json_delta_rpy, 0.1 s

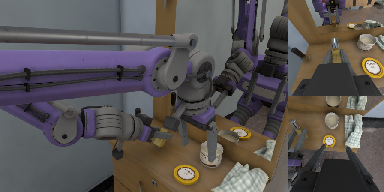R 555 -218 124, 25 0 -97, 0 -100 -1, 70. L 608 -56 60, 85 0 -52, 0 -100 -1, 29. Camera 89 -519 546, 61 65 -46, 73 -68 1

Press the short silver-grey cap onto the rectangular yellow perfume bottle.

{"left": {"position": {"x": 2.1, "y": 0.1, "z": -0.6}, "rotation": {"roll": -0.3, "pitch": 3.6, "yaw": 0.1}, "grip": 0.00}}
